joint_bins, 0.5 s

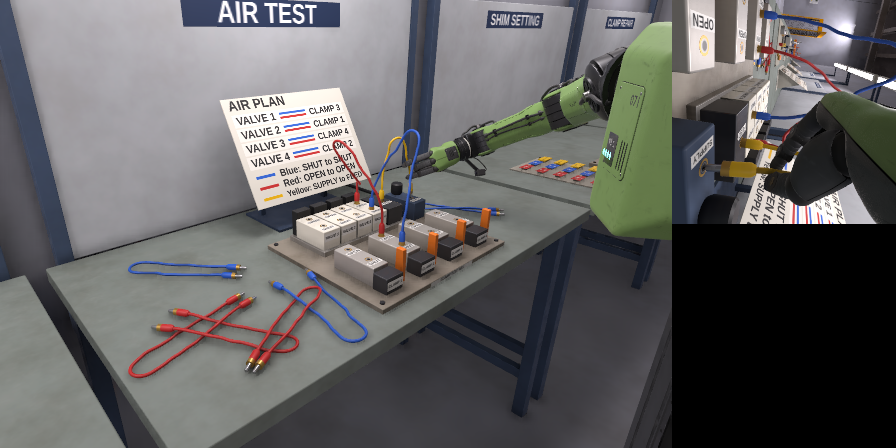R joints -25 75 47 72 0, 398 -630 990, 88 -14 -45, 24 96 16, 0, tips 20 38 124, 22 57 126, 6 33 91, -12 68 122. Torso joints 749. Base. Camera 358 613 1361, 18 -90 -39, -98 -20 0

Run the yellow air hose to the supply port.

128 125 128 124 127 0 128 128 128 128 128 128 128 128 128 128 128 128 130 128 128 128
